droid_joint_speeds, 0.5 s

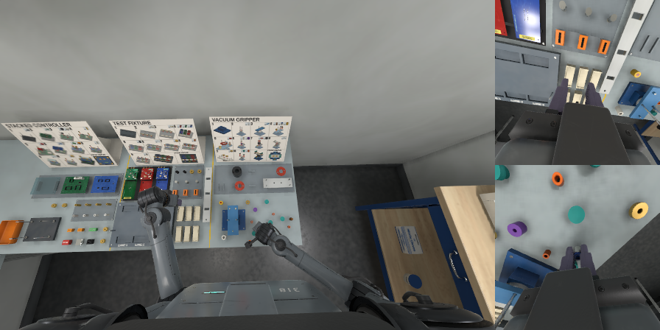R joints -16 21 -52 95 2 -69 98, 153 -73 33, 0 0 -100, -71 -71 0, 15. L joints -18 -7 21 111 0 -91 -22, 300 349 159, 0 0 -100, 0 -100 0, 36. Torso joints 726. Base. Camera 212 -2 980, 31 -1 -95, -3 -100 0

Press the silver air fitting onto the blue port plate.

[0.19, -0.25, -0.04, 0.08, 0.13, -0.39, 0.06, 0.93, 0.00, 0.00, 0.00, 0.00, 0.00, 0.00, 0.00, 0.62, 0.000, 0.000, 0.000, 0.000]
